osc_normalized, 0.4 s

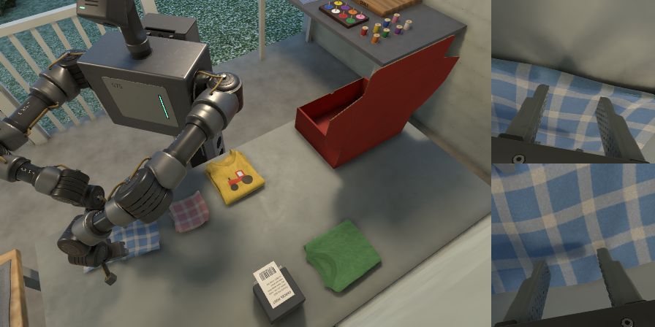R 434 -80 815, 7 5 -100, 56 -83 0, 49. L 521 -20 816, -23 -16 -96, 56 -83 0, 50. Base. Camera 674 535 1777, -54 -20 -82, -29 96 -5

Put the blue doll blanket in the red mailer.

[-0.005, -0.003, -0.064, 0.000, 0.000, 0.000, 0.10, 0.003, 0.001, -0.064, 0.000, 0.000, 0.000, 0.10, 0.000, 0.000, 0.000]
